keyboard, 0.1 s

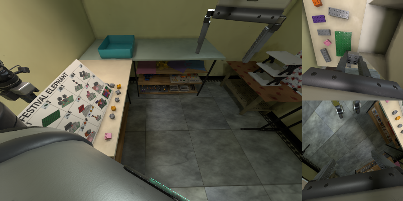R 193 127 279, 0 100 0, -91 0 42, 110. L -537 379 295, 0 100 0, 99 0 -13, 30. Base. Head 25 50. Camera 1345, 0 77 64, 100 0 0

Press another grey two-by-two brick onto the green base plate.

L> a5 f23 q3 x30
